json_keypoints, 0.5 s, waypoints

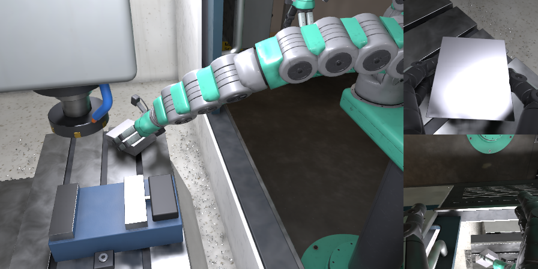R 379 -228 255, 0 0 -100, 0 100 0, 126, tips 0 -75 146, 12 74 147, -12 74 147. L 881 -149 32, 54 -51 -67, -68 -73 0, 89, tips 0 55 145, 12 -51 147, -12 -51 147. Camera 837 711 639, -15 -80 -59, -98 19 0
{"right": {"points": [379.2, -228.0, 375.0, 379.3, -301.1, 255.0, 379.3, -155.0, 255.0], "thumb": [0.0, -74.9, 145.6], "index": [11.5, 73.6, 146.7], "middle": [-11.5, 73.6, 146.7]}, "left": {"points": [816.6, -88.6, 112.5, 844.0, -189.2, 31.9, 918.6, -109.7, 31.8], "thumb": [0.0, 55.4, 145.4], "index": [11.5, -50.7, 146.6], "middle": [-11.5, -50.7, 146.6]}}

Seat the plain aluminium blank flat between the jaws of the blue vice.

{"right": {"points": [379.1, -227.9, 375.1, 379.2, -300.9, 255.1, 379.1, -154.8, 255.1]}, "left": {"points": [841.1, -67.0, 117.5, 840.7, -168.0, 37.5, 924.1, -124.6, 37.6], "thumb": [0.0, 29.8, 144.0], "index": [11.5, -27.5, 144.6], "middle": [-11.5, -27.6, 144.6]}}
